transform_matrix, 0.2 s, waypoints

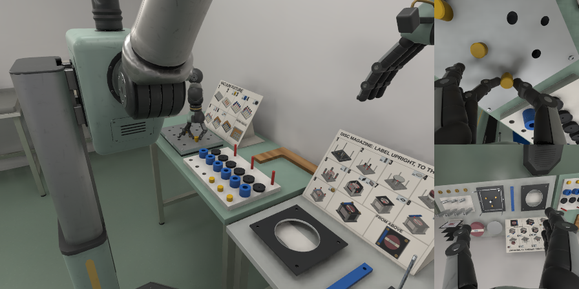R 402 -538 499, 0 0 -100, 0 100 0, 126, tips 0 -75 145, 23 74 147, 0 74 147, -23 74 147. L 468 413 40, 0 1 -100, 71 -70 -1, 19, tips 0 20 144, 23 -78 145, 0 -17 146, -23 -88 141. Base. Camera -68 -729 622, 45 77 -45, 87 -50 1
right matrix: -1.000 0.000 -0.002 0.402 0.000 1.000 0.000 -0.538 0.002 0.000 -1.000 0.499; gripper: 0.126; thumb: 0.000 -0.075 0.145; index: 0.023 0.074 0.147; middle: 0.000 0.074 0.147; ring: -0.023 0.074 0.147
left matrix: 0.703 0.711 -0.005 0.468 0.711 -0.703 0.006 0.413 0.001 -0.007 -1.000 0.040; gripper: 0.019; thumb: 0.000 0.020 0.144; index: 0.023 -0.078 0.145; middle: 0.000 -0.017 0.146; ring: -0.023 -0.088 0.141
base: 0.000 0.000 0.000

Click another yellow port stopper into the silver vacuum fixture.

right matrix: -1.000 0.000 -0.001 0.402 0.000 1.000 0.000 -0.538 0.001 0.000 -1.000 0.499
left matrix: 0.703 0.711 -0.004 0.468 0.711 -0.703 0.006 0.413 0.002 -0.007 -1.000 0.034; gripper: 0.003; thumb: 0.000 0.011 0.141; middle: 0.000 -0.004 0.141; ring: -0.023 -0.089 0.140
